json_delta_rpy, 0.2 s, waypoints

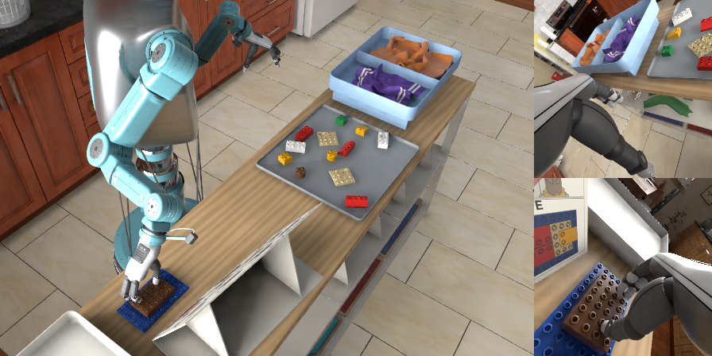R -126 -606 822, -2 -4 -100, -83 -56 4, 48, tips 15 13 124, 21 76 124, 4 77 124. L 406 68 949, 0 0 -100, -100 0 0, 96, tips 15 12 123, 21 -106 124, 4 -106 125. Base. Camera -106 -1355 1915, 26 66 -71, 94 -33 3

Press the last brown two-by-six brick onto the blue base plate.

{"right": {"position": {"x": -1.1, "y": -2.8, "z": -3.0}, "grip": 0.55, "thumb": {"thumb_x": 0.4, "thumb_y": 0.6, "thumb_z": 0.4}, "index": {"index_x": 1.0, "index_y": 5.3, "index_z": 1.2}, "middle": {"middle_x": 0.1, "middle_y": 3.8, "middle_z": 1.2}}, "left": {"position": {"x": -1.0, "y": -3.5, "z": 1.3}, "rotation": {"roll": 0.2, "pitch": -0.1, "yaw": 0.0}}, "base": {"forward": 0.1, "left": 0.1, "turn_left": 0.0}}
